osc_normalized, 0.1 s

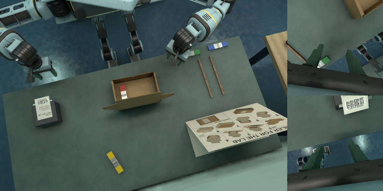R 380 -395 963, 17 0 -99, -2 -100 -1, 62. L 450 239 932, 6 -8 -100, -76 -65 1, 56. Base. Camera 805 -29 1986, -20 6 -98, 26 97 1

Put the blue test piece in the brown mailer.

[0.000, 0.000, 0.000, 0.000, 0.000, 0.000, -0.13, -0.035, 0.145, 0.002, -0.005, -0.006, -0.100, -0.12, 0.000, 0.000, 0.000]
